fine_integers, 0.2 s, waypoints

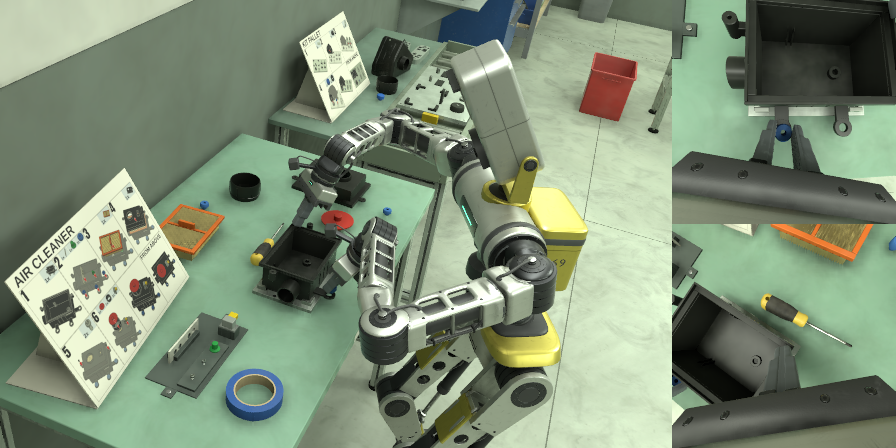R 439 -239 100, 40 13 -91, 31 -95 0, 0. L 369 -46 59, 35 -29 -89, -64 -77 0, 22. Base. Camera 605 1194 1075, -15 -82 -56, -99 10 11
43932,-23883,9986,-29682,-4702,-6602,0,36903,-4645,5925,27371,-9918,6619,2154,0,0,0

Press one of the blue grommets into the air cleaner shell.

43838,-23938,8896,-29765,-4665,-6282,0,37355,-4930,4800,27378,-9912,6608,0,-14,0,0
